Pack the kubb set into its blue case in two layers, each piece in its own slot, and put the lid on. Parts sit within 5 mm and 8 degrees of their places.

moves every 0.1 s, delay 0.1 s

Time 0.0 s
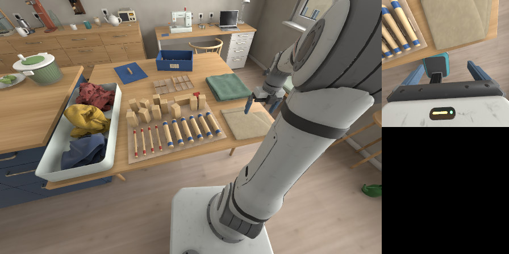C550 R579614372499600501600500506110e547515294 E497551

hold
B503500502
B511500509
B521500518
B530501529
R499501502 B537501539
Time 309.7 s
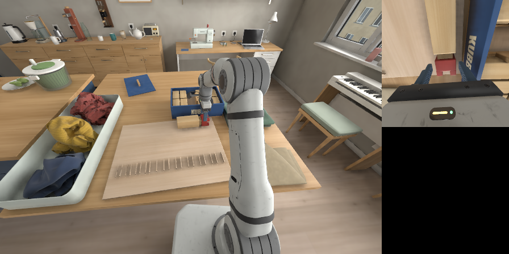C545 R517638411500600500483500599066e530537329 E503546

R500504500500500500460
R500500500501500500460
R500500500500500500490
R500500500500500500490
R500500500500500500490
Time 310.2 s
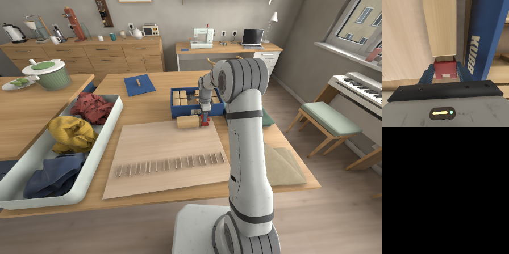C545 R517641411500600500483500599055e530538331 E503546

hold
hold
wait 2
R500485500
R500468500
R500454500
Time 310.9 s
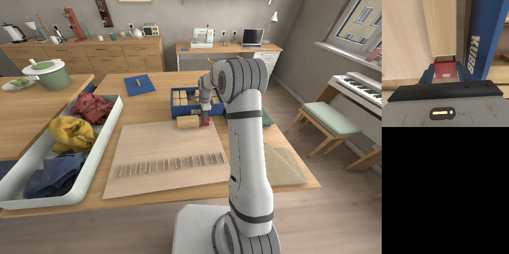C545 R517639411501600499483501599055e530537329 E503546

R500449500500501501500
R500449500500505501500
R499451501500511500500
R496460505500520500500
R493470511500528501500
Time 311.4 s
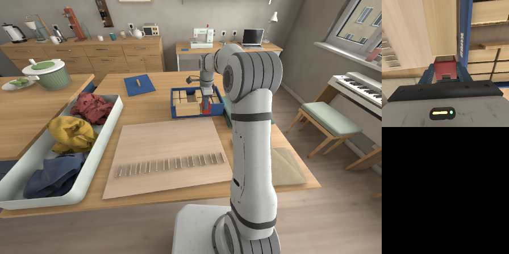C545 R517613411501600500491500600055e531532323 E503546

R490480516499532501500
R488487518499532500500
R487493519500532500500
R487497520501532500500
R487499520500532501500
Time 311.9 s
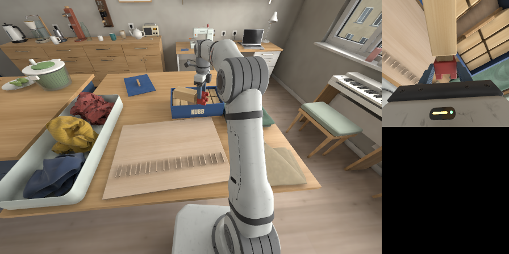C545 R512603419501600499546501589055e529537329 E503546

R487502520500532501500
R487504520500532500500
R486506519501532500500
R486510520501531500500
R487512520500529500500
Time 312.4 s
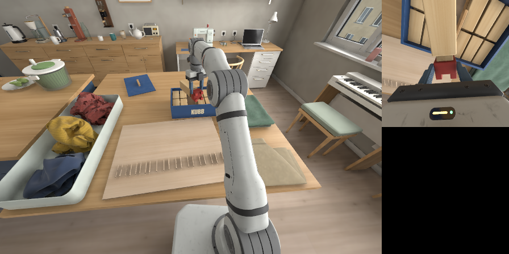C545 R504605430501600497589501546055e524549340 E503546

R490512516500523500500
R492509511501515500500
R496503505501507500500
R498500502501503500500
R500500501
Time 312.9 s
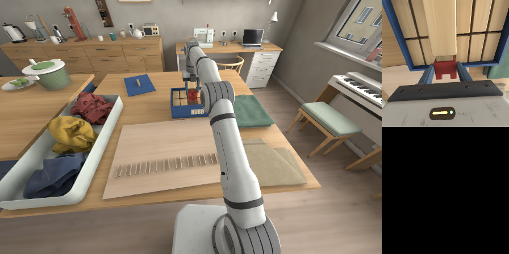C545 R499611437500600497599500512055e521562349 E503546

hold
hold
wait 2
R499510500502499500500
R498523500503499500500
R499528500
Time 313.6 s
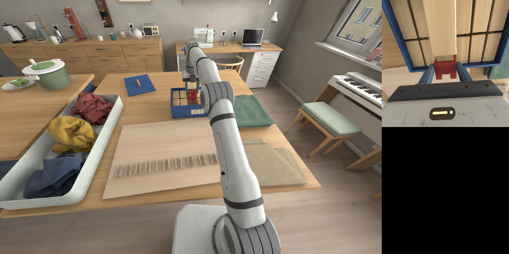C545 R499613437500600497599500512055e521561349 E503546

R501526500
R503523500
R503519500
R501514500
R500512500501500500500
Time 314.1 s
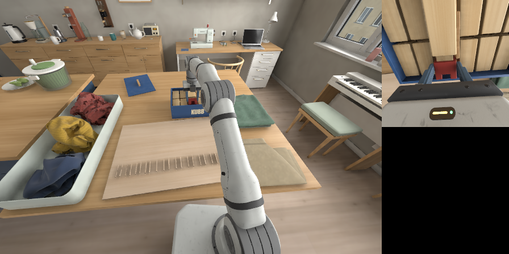C545 R500627437500600499599500512055e521560348 E503546

R500508500
hold
R500500500
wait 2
R500501500499500500514
R500501500499500500505
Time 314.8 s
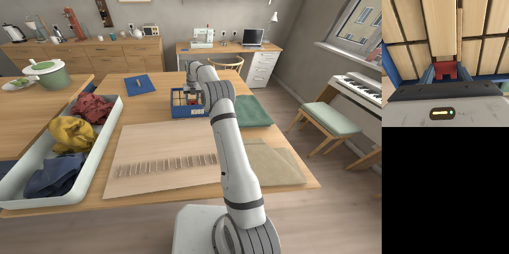C545 R499631437500600499599500512055e521560348 E503546

hold
hold
R500492500502500500500
R500476501505500500500
R502457504511500501477
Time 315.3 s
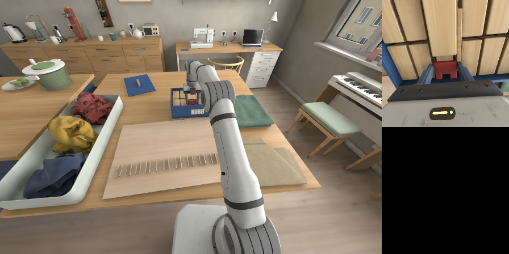C545 R499630437499600500599501512060e521560348 E503546

R505446510519500503500
R511454514520500503500
R516475517515500502500
R515494516509499501500
R509500510
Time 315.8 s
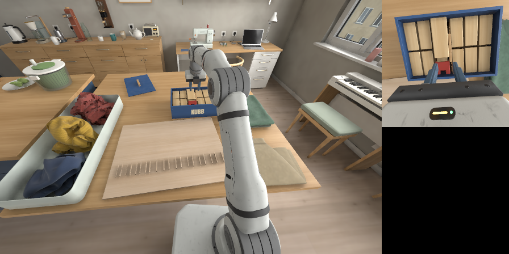C545 R503609444495596527599502512037e526545338 E503546

R503499503502500500500
hold
R500500500
hold
hold
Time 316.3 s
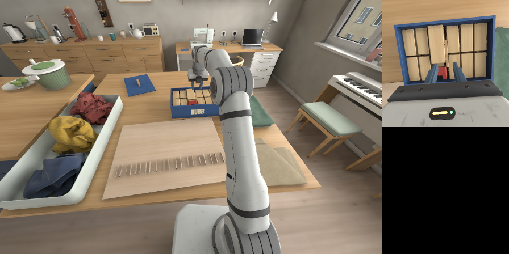C545 R506609446495595531599501512037e527545337 E503546

hold
R506495488499500500540
R514490474497500500540
R522483461496500500540
R526481453494500499540
R528480449493500499540
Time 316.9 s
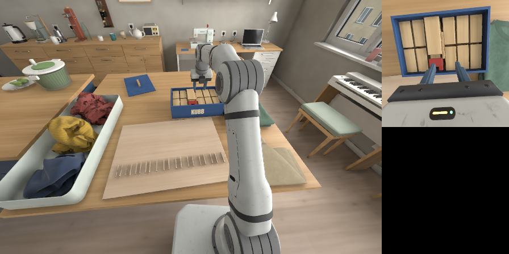C545 R511605437495596527599502512053e530537330 E503546

R529479448492500499540
R529479448491500498539
R529480447491500498500
R529481447491501499500
R529482447491501499500
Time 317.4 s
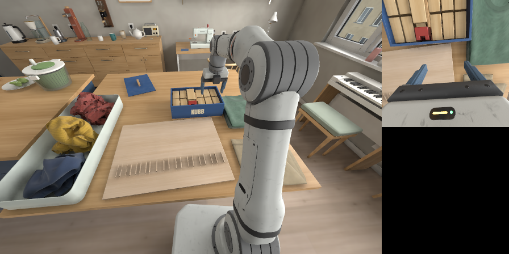C545 R527595409498599514599501513098e537523309 E503546

R529485448492500499500
R528488450493500499500
R523494460494500499500
R516499473496500499500
R508501487
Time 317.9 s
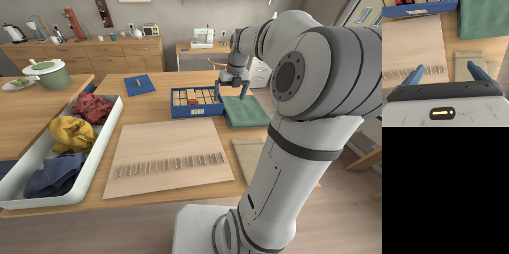C545 R542588384499600502599501512110e541516291 E503546

R502500495
R500500499
hold
hold
B497500506
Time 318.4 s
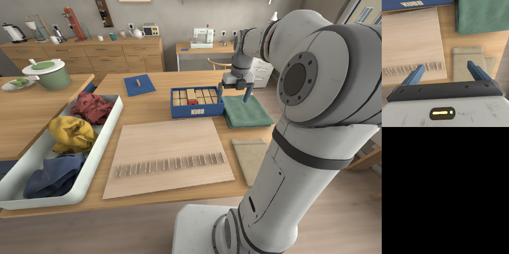C545 R544588380500600501599500512110e541516288 E503546

B491500517
B485500533
R499499498 B479500548
R498500500 B474500564
B470499580
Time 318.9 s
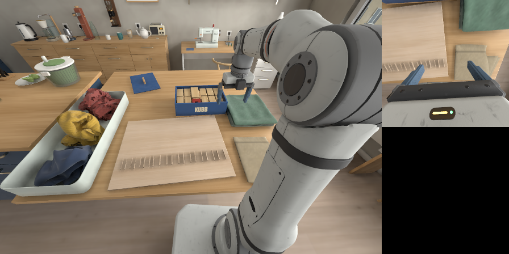C545 R544588380500600501599500512110e541516288 E503546

B466499593
R499499499500499500500 B463499605
B460498615
B460498622
R499500500 B461499624
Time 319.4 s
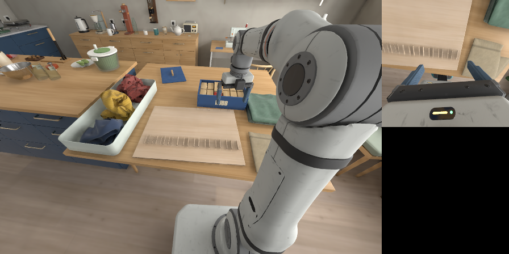C545 R543588380500600500599500513110e541516288 E503546

B462497627
B464497623
R501500500 B467498614
B471497604
B476497593
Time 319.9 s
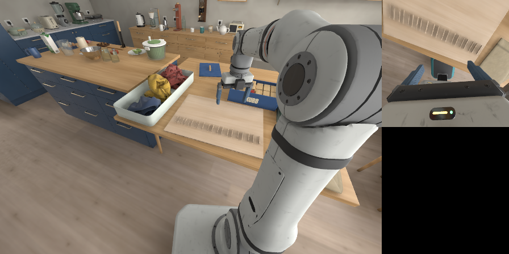C545 R543588380500600501599500513110e541516288 E503546

B483497576
R500501502 B488497559
R502501501 B493495538
B498496527
R501501502 B502496526
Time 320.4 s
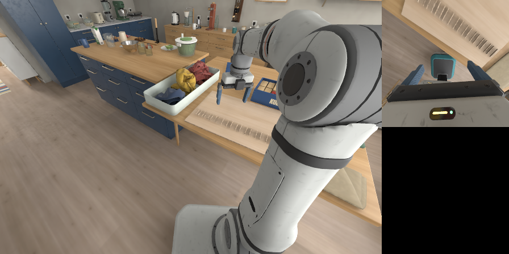C545 R544588380500600501599500513110e541516289 E503546

B506496534
R501499499500501500500 B510497546
B514497561
R498501501 B516498574
B519499588
